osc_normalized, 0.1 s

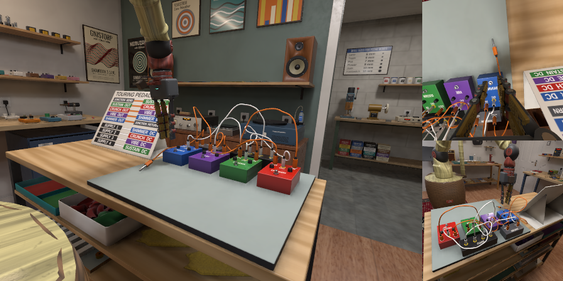R 635 326 124, 10 -5 -99, 7 100 -4, 24. Camera 120 -207 253, 81 55 -20, 57 -82 4

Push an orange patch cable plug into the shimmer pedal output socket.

[-0.039, -0.008, -0.027, 0.014, 0.026, 0.013, 0.63]
